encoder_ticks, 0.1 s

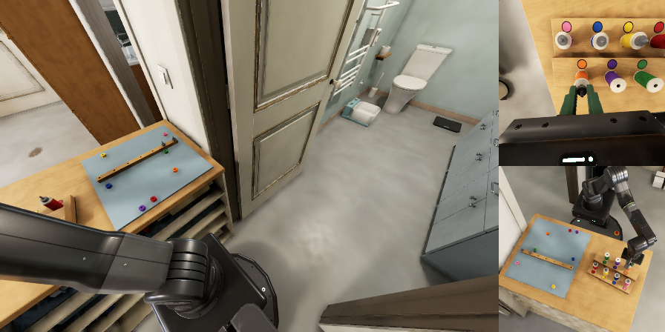R joints -47 43 56 0 81 50, 518 400 133, 0 0 -100, -5 -100 0, 17. Torso joints 396. Base. Head -45 48. Camera -113 -54 576, 47 -47 -74, -71 -71 0
1511,2537,2689,2050,2967,2616,17,396,0,0,2048,1535,2595

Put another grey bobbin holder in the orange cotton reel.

1512,2538,2694,2050,2962,2615,0,396,0,0,2048,1535,2595
